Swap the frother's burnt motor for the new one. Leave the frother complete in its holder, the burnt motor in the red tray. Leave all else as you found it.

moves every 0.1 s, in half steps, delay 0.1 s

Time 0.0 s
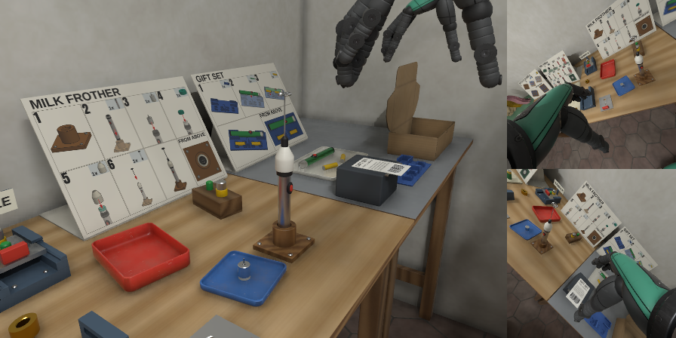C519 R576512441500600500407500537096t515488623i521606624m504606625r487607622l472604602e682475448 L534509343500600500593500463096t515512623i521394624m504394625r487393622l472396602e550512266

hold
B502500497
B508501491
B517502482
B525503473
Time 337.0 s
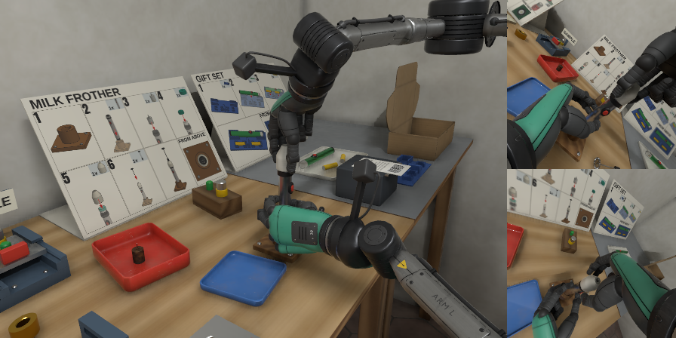C519 R510551411500600501477499597040t515519624i524574625m506574625r490541565l478540557e586500434 L510572409494517598600500506017t514471624i524440626m506439625r490457556l478459551e567570285

hold
R502498501497500501500
R502498501497494501500l500499501
R502498501497464501500r500499500
R502500501500428500500
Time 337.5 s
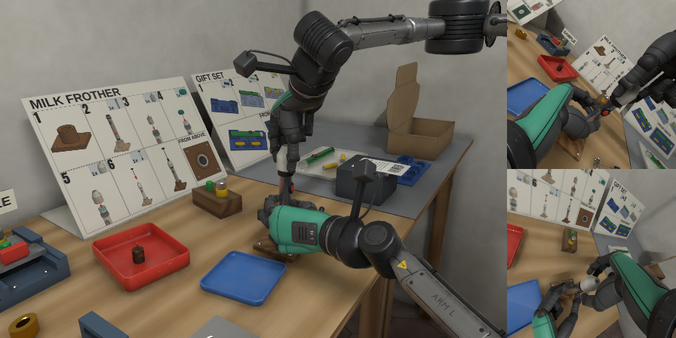C519 R510551411500600500476500597040t515519624i524574625m506574625r490541566l479540559e587500435 L510572409494517598600500506017t514471624i525440626m506439625r490457556l478459551e567570285

R501498503500408500500e562490565
R502498501500404500500
R500498500500404500500
R501498498499404502500e565502548
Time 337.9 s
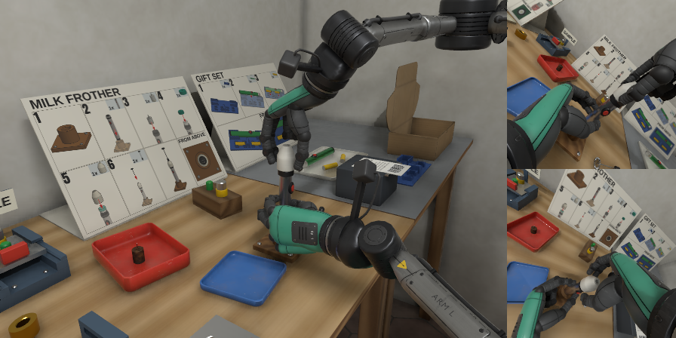C519 R511551411500600500428500569040t515519624i524574625m506574625r490540566l478539560e597498445 L510572409494517598600500506017t515471624i525440626m506439625r490457556l478459551e567571285

R500498500497402501500
R502496501497402501500
R499498502499404502500
R500500500499404502500
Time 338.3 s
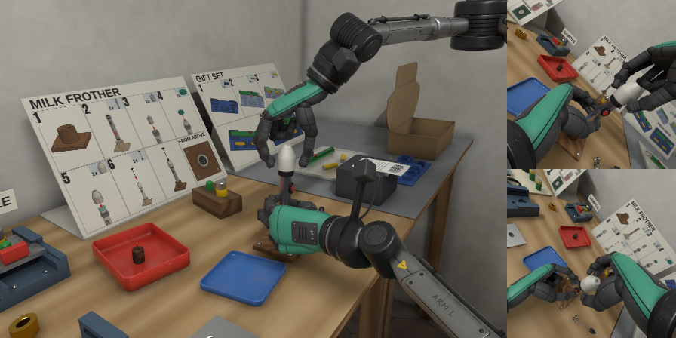C519 R511551411501600500400501509040t515519624i524574625m506574625r490540566l478539560e608500453 L510572409494517598600500506017t514471624i525440626m506439625r490457556l478459551e567571285

R499500502499404502500
R499498502497404501500
R497498501498404499500
R498500499498402499500e449520464
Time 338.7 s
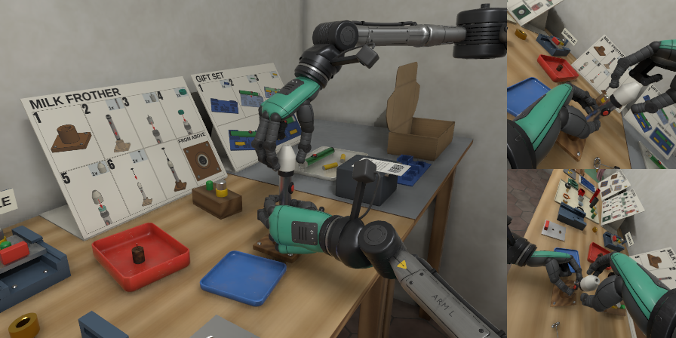C519 R511551411500600500416501446040t515519624i524574625m506574625r490540566l478539560e609505454 L510572409494518598600500506017t514471624i525440626m506439625r490457556l478459551e567571285

R499500497499402502500
R498500499499404502500
R501502498500404500500
R500500500500410500500
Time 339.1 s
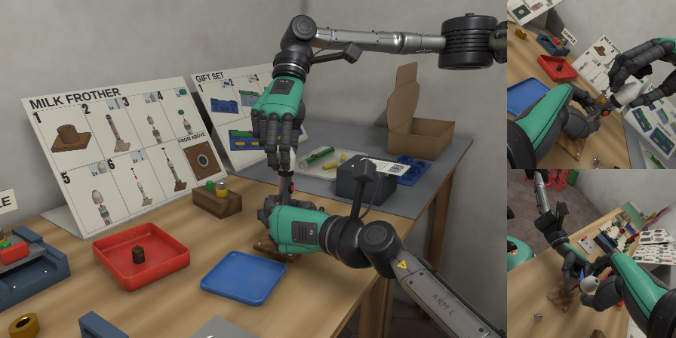C519 R511551411500600500468500405040t515519624i524574625m506574625r490540566l478539560e597508445 L510572409494517598600500506017t514471624i525440626m506439625r490457556l478459551e567570285

R501498498500440500500
hold
R502500501503496499500
R501500503
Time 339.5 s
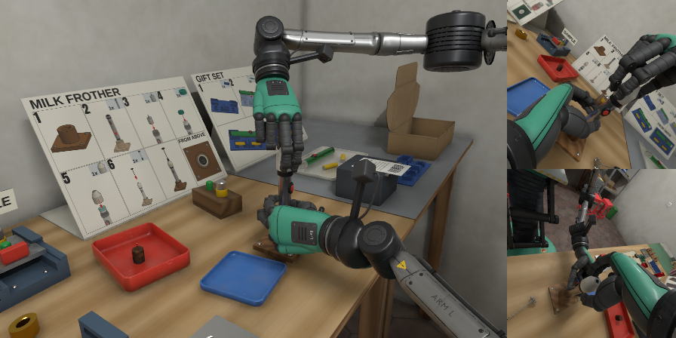C519 R511551411500600499511499401040t515519624i524574625m506574625r490540566l478539560e587507434 L509572409494517598600500506017t515471624i525440626m506439625r490457556l478459551e567570285

hold
hold
Rt500505500i500496500m500496500
hold
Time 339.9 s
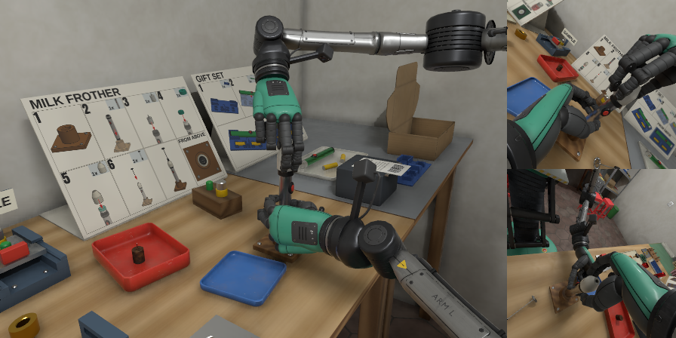C519 R511551411500600500511500401040t515519624i524574625m506574625r490540566l478539560e586507434 L510572409494517598600500506017t514471624i525440626m506439625r490457556l478459551e567570285

Ri500496500m500496500
Rt500504500i500496500m500496500
Ri500496500m500496500
Rt500504500i500496500m500496500
Rt500498500i500495500m500495500
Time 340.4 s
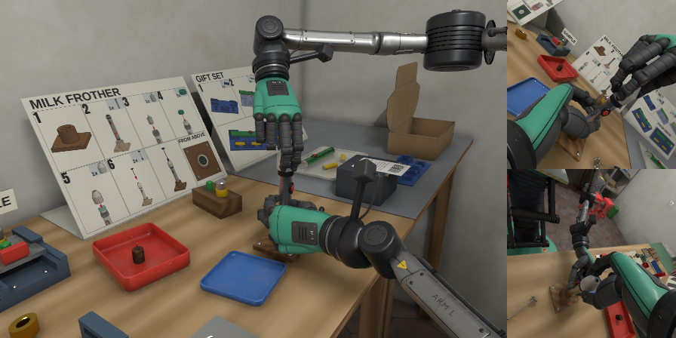C519 R511551411500600500511500401028t515525624i524567625m506568625r490540566l478539560e586507433 L510572409494517598600500506017t514471624i525440626m506439625r490457556l478459551e567570285

Rt500503500i500499500m500499500
Rt500511498i499496499m500497499r500501498l501501498
Rt501520495i499495498m500495497r500500497
Rt501520495i499492498m500493497l501501497
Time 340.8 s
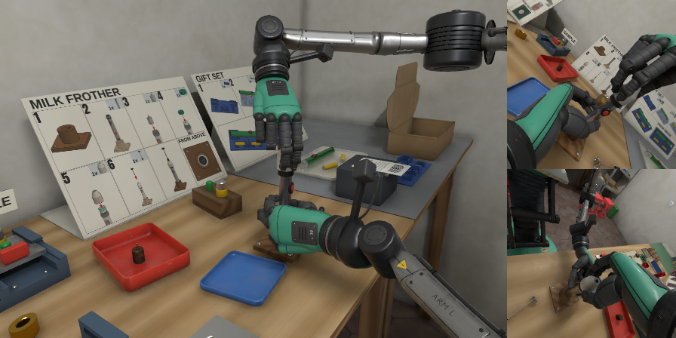C519 R511551411500600500511500401026t515526625i524566625m506566625r490540565l479539559e586507434 L510572409494517598600500506017t514471624i525440626m506439625r490457556l478459551e567570285

Rt502519494i499490497m500491496r500500497
Rm500490497r500500497l501500498
Rt501518495r500500497l500500498
Rr500500497l500500498
Lt502481494m500508496
Rr500501497l500501498
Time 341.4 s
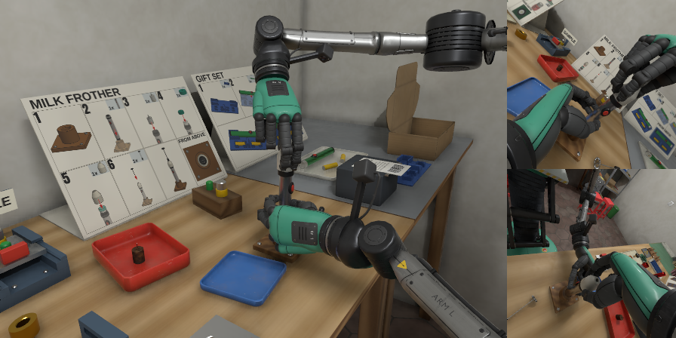C519 R511551411500600500511500401024t516527624i524566625m506566625r490540560l479540554e586507434 L510572409494517598600500506017t514471624i525440626m506439625r490457556l478459551e567570285

hold
hold
Rr500501498l500501498
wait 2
R500498500500516500500r500501499
R500498500500532500500e524500534
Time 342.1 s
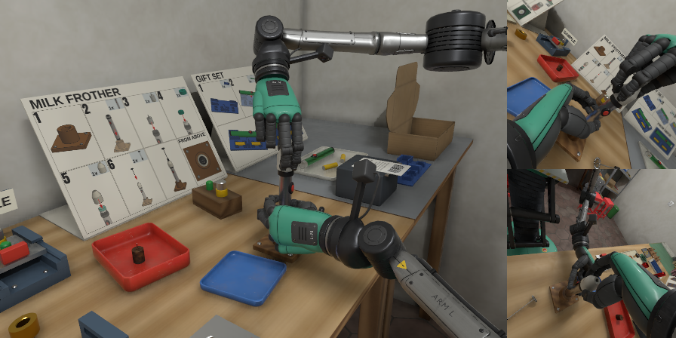C519 R511551411500600500511500401024t515527624i524566625m506566625r490542556l478542551e586507434 L510572409494517598600500506017t515472624i525440626m507439625r490457556l478459551e567570285

R500498500500540500500
R500498500500540500500
R498500499499540502500t503519495r499501500
R498500499499542502500
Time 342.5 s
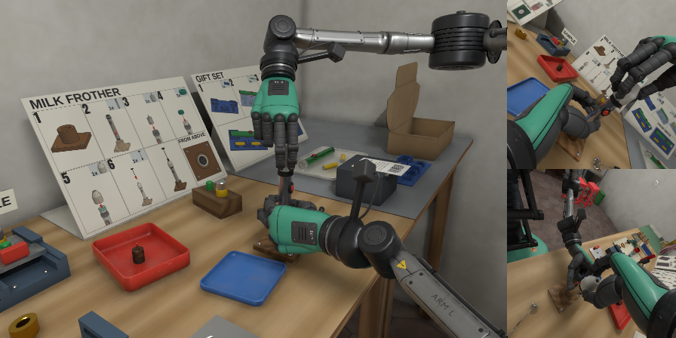C519 R511551411501600500487500401024t514527624i524565625m506566625r490542556l478542551e592507440 L510572409494517598600500506017t515471624i525440626m507439625r490457556l478459551e567570285

R500500500500542500500
R500500500500542500500
R501500498500540500500e534494526
R501500498499540502500
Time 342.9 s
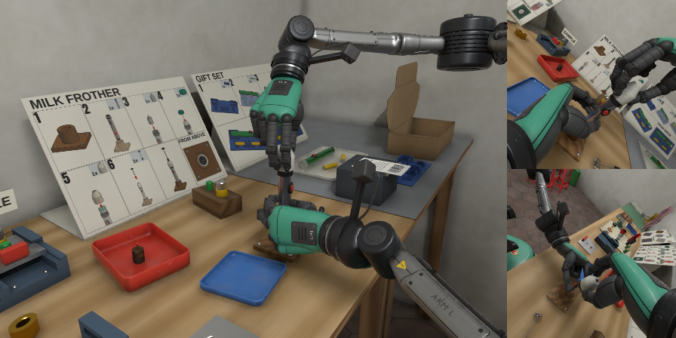C519 R510551411500600500459500409024t515527624i524565625m506566625r489543556l478542551e599508446 L509572409494517598600500506017t515471624i525440626m507439625r490457556l478459551e567570285

R500498500499540502500
R500500500500540500500
R500498500500540500500
R501498498500542500500
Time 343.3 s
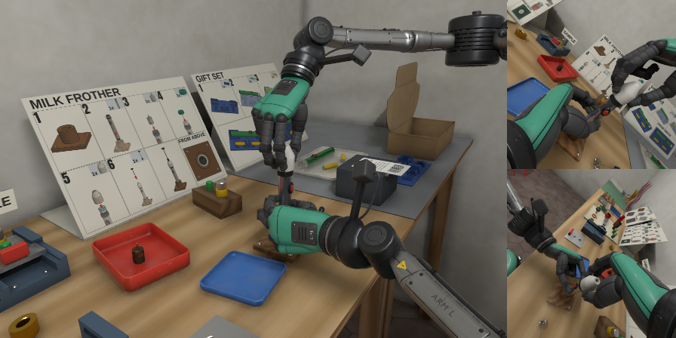C519 R510551411500600500435500424024t515526624i524565625m506566625r489543556l478542551e605507451 L509572409494517598600500506017t515471624i525440626m507439625r490457556l478459551e567570285

R500498500500542500500e520478514
R500498500500542500500
R500500500500540500500t504520495
R501500498500540500500
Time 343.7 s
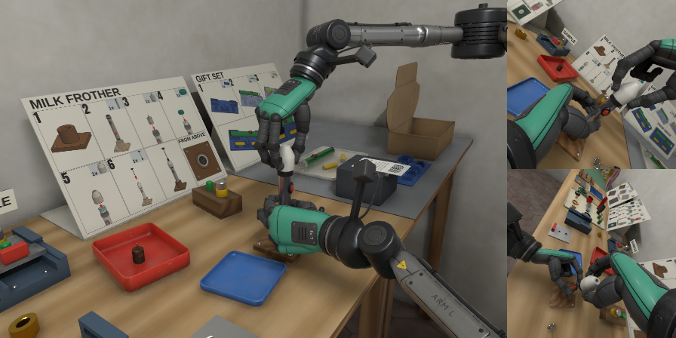C519 R510551411500600500416500446024t515526624i524565625m506566625r489543556l478542551e609503453 L509572409494517598600500506017t515471624i525440626m507439625r490457556l478459551e567570285

R501500498500542500500
R501498498500542500500
R501500498500542500500
R501500498500540500500 Lt503480494i497512496m499507497
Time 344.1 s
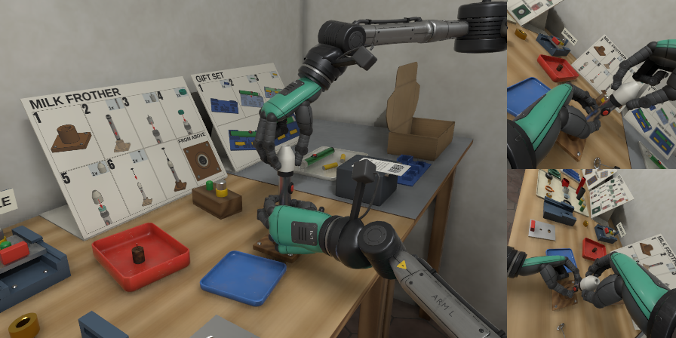C519 R510551411500600500404500472024t516526625i524565625m506566625r489543556l478542551e610500454 L510572409494517598600500506017t515471624i525440626m507439625r490457556l478459551e567570285

R501500498500540500500
R500500500500542500500e490486494
R498500499500542500500
R500500500500542500500
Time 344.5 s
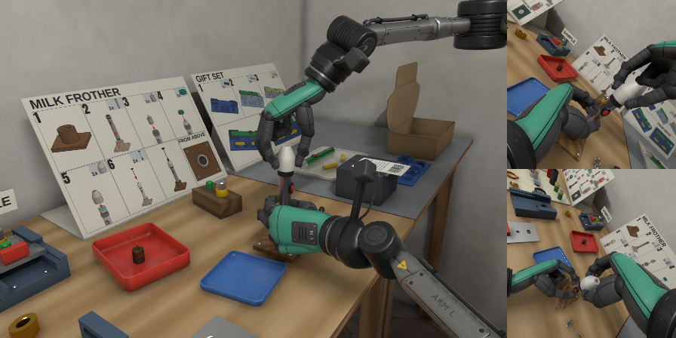C519 R510551411500600500400500500024t516527625i524565625m506566625r489543556l478542551e609498454 L510572409494517598600500506017t515471624i524440626m506439625r490457556l478459551e567570285

R500500500500540500500
R500500500502540501500
R500500500500540500500
R500500500500542500500
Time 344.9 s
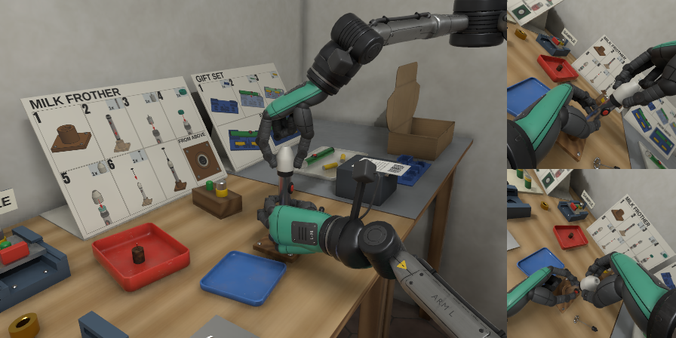C519 R510551411499600500404499528024t516527625i524565625m506566625r489543556l478542551e605497452 L510572409494517598600500506017t515471624i524440626m506439625r490457556l478459551e567570285

R498500499501542498500e472492480
R498500499501542498500
R500500500500540500500
R502500501500540500500
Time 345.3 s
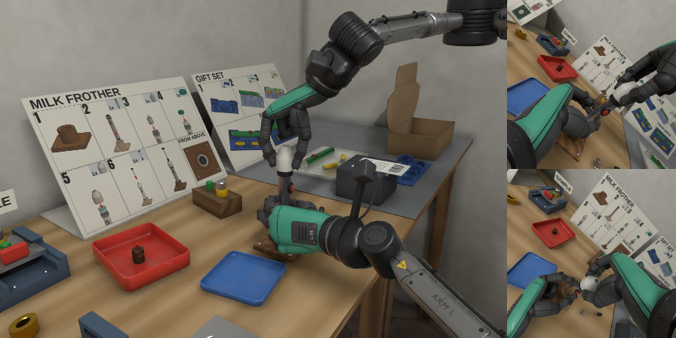C519 R510551411500600500416500555024t516527625i524565625m506566625r489543556l478542551e600497448 L509572409494517598600500506017t515471624i524440626m506439625r490457556l478459551e567570285

R500500500500540500500
R500502500501542498500e469496473
R501502498501542498500
R501500498500540500500
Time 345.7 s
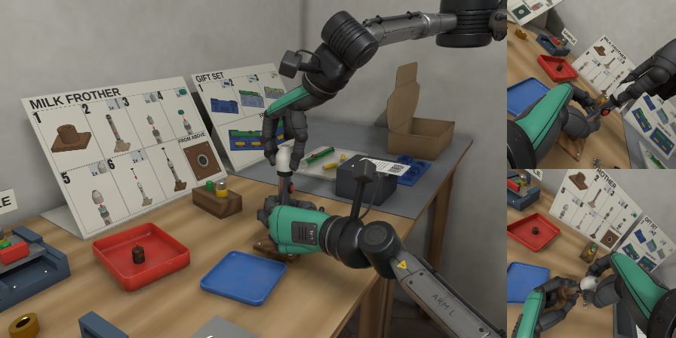C519 R510551411499600500435500576024t516527625i524565625m506566625r489543556l478542551e595497443 L510572409494517598600500506017t515471624i524439626m506439625r490457556l478459551e567570285

R500500500500540500500
R500500500500540500500 Lt502481494
R500502500501542498500
R500502500500538500500
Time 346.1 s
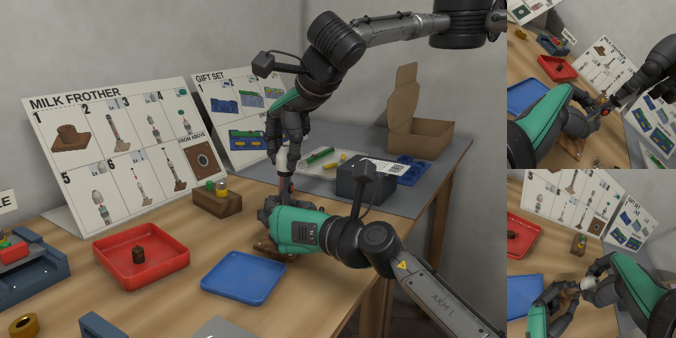C519 R510551411499600500460500591024t516527625i524566625m506566625r489543556l478542551e590498438 L510572409494517598600500506017t515471624i524439626m506439625r490457556l478459551e567571285

R500502500500524500500
hold
R500500500501502498500
Rt502520494i498491498
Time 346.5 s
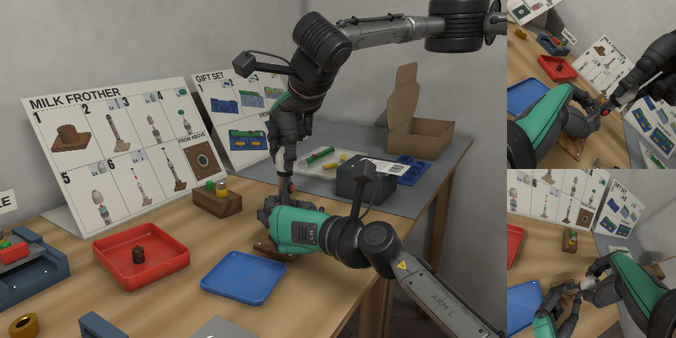C519 R510551411499600500477500597024t516527625i524566625m506566625r489543556l478542551e587499434 L510572409494517598600500506017t515471624i524439626m506439625r490457556l478459551e567571285

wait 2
Rt502515496i499493499m500493498
Rt501505499i500498499m500498499
Rt500499500i500501500m500501500
Rt500499500
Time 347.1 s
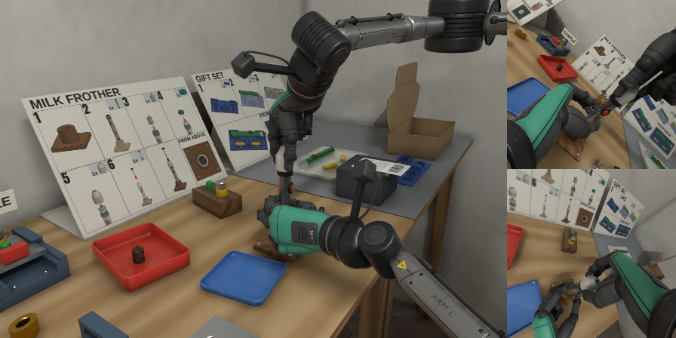C519 R510551411500600500477500597025t516526625i524566626m506566625r489543556l478542551e586499434 L510572409494517598600500506017t515471624i524439626m506439625r490457556l478459551e567571285

Rt500498500i500502500m500502500
Rt500498500i500502500m500502500
Rt500494500i500506500m500506500r500499501l500499501
Ri500506500m500506500r500500503l500500503
Rr500499504l501498505
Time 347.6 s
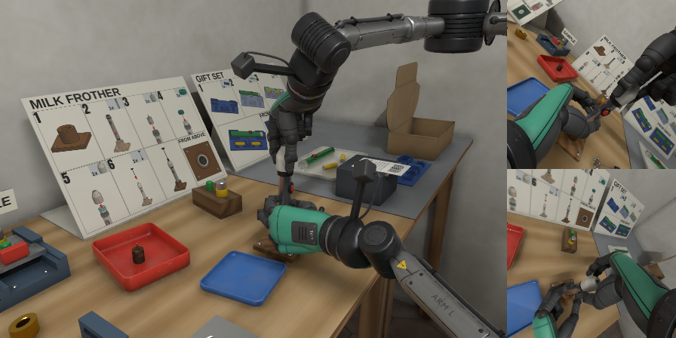C519 R510552411500600500477500597035t515521625i524571626m506571625r490542557l478541552e586499434 L510572409494517598600500506017t515471624i524440626m506439625r490457556l478459551e567571285

Rl501499503
Rr501497504l501498505
Rt500500499r500498504
Rl501499504
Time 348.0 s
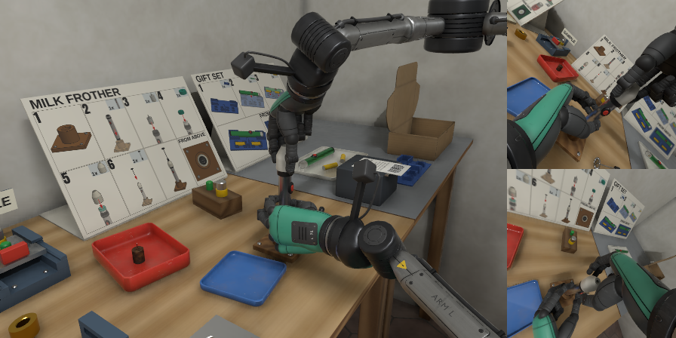C519 R510552411500600500477500597041t515519625i524574626m506574625r490540562l478539557e586499434 L510572409494517598600500506017t515471624i524440626m506439625r490457556l478459551e567571285

Rr500500502
Rr500500502
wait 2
R503500499499500502500
R504498500499494502500
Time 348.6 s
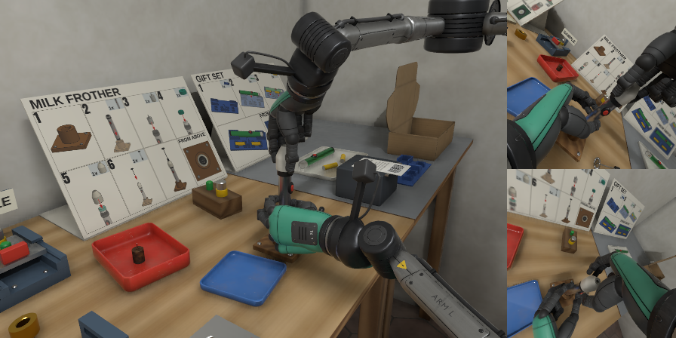C519 R510552411500600500477500597040t515519624i524574626m506574625r490540565l479539560e586499434 L510572409494517598600500506017t515471624i524440626m506439625r490457556l478459551e567571285

R503498502499462502500e526488531 Lt501481494m500506498
R502498501500428500500
R502500501500408500500
R501500498500404500500e563494559
